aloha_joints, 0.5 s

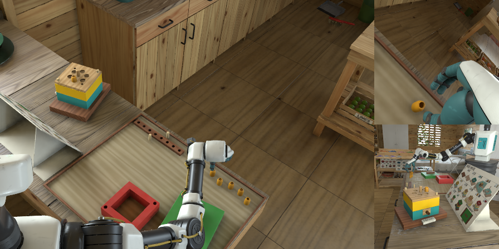R joints 23 43 74 26 -66 22, 509 -587 93, 0 0 -100, 85 -52 0, 38, tips 15 21 125, 24 73 125, 7 74 125, -10 40 66, -21 39 59. Torso joints 459. Base. Camera -400 -254 1288, 68 -15 -72, -11 -99 10
[0.399, 0.748, 1.288, 0.459, -1.149, 0.385, 0.39, 0.015, 0.021, 0.125, 0.024, 0.073, 0.125, 0.007, 0.074, 0.125, -0.010, 0.040, 0.066, -0.021, 0.039, 0.059, 0.459, 0.000, 0.000, 0.000]

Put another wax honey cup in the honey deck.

[0.393, 0.732, 1.269, 0.437, -1.128, 0.391, 0.39, 0.015, 0.020, 0.125, 0.023, 0.073, 0.125, 0.007, 0.074, 0.125, -0.010, 0.040, 0.066, -0.021, 0.039, 0.059, 0.459, 0.000, 0.000, 0.000]
